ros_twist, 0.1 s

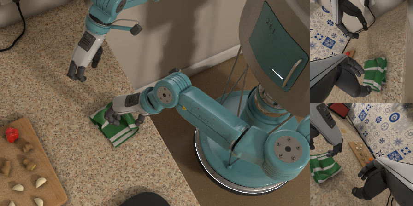R 613 -171 1026, 2 -5 -100, 92 40 0, 33, tips 15 24 124, 21 71 125, 4 72 125. L 575 -18 970, 6 8 -100, -82 58 0, 37, tips 15 -21 124, 21 -73 125, 4 -73 125. Camera 788 434 2094, -24 -37 -90, -88 47 4

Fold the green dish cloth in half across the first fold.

right_twist: {linear: {x: 0.022, y: 0.018, z: -0.021}, angular: {x: -0.17, y: -0.05, z: 1.11}}
right_gripper: {position: 0.027}
right_thumb: {thumb_x: 0.000, thumb_y: 0.077, thumb_z: -0.013}
right_index: {index_x: 0.000, index_y: -0.046, index_z: -0.002}
right_middle: {middle_x: 0.000, middle_y: -0.030, middle_z: -0.002}
left_twist: {linear: {x: -0.015, y: -0.045, z: 0.033}, angular: {x: 0.15, y: -0.20, z: -0.84}}
left_gripper: {position: 0.036}
left_thumb: {thumb_x: 0.000, thumb_y: 0.000, thumb_z: 0.000}
left_index: {index_x: 0.000, index_y: -0.009, index_z: 0.000}
left_middle: {middle_x: 0.000, middle_y: -0.011, middle_z: 0.000}
